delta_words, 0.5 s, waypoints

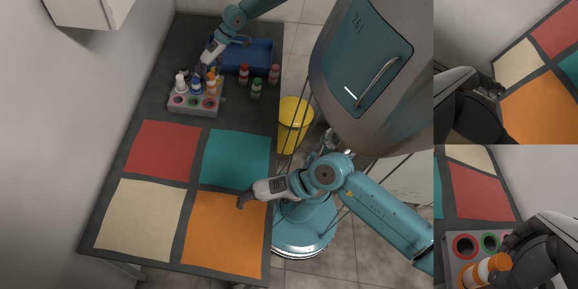R -24 748 793, 0 100 0, -85 0 -52, 25, tips 15 27 124, 21 66 125, 4 67 126. L 119 683 261, 0 100 0, 100 0 3, 96, tips 15 12 123, 21 -106 124, 4 -106 125. Base. Camera 885, 0 84 54, 100 0 0

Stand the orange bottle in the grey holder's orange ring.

R right 1 down 13 away 1 tipleft 1 close 15t501509498i500494499m500496499 B500500500
